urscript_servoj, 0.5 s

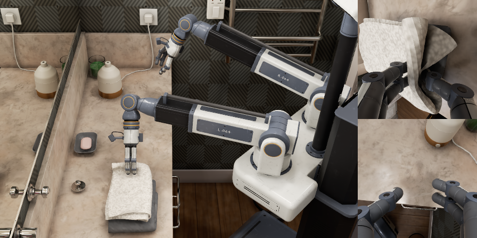R joints -17 104 198 12 -78 51, 711 80 193, 35 31 -88, 80 -58 11, 42, tips 0 -30 145, 12 29 147, -12 29 147. L joints 28 92 107 -37 -102 103, 410 523 88, -44 44 -78, 56 -55 -62, 3, tips 0 10 145, 12 -11 147, -12 -10 147. Torso joints 615. Camera -540 1280 1308, 53 -56 -63, -72 -70 1
servoj([-0.2918, 1.8070, 0.198, 0.2075, -1.3654, 0.8980]) # right
rq_move(170) # right
set_thumb([0.000, -0.030, 0.145]) # right
set_index([0.012, 0.029, 0.147]) # right
set_middle([-0.012, 0.029, 0.147]) # right
servoj([0.4841, 1.5992, 0.107, -0.6534, -1.7803, 1.7962]) # left
rq_move(249) # left
set_thumb([0.000, 0.010, 0.145]) # left
set_index([0.012, -0.011, 0.147]) # left
set_middle([-0.012, -0.010, 0.147]) # left
set_torso([0.615])

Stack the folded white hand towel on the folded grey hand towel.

set_middle([-0.012, 0.030, 0.146]) # right
servoj([0.5437, 1.7064, 0.104, -0.5481, -1.8120, 1.7112]) # left
rq_move(255) # left
set_thumb([0.000, -0.022, 0.124]) # left
set_index([0.012, 0.016, 0.132]) # left
set_middle([-0.012, 0.018, 0.132]) # left
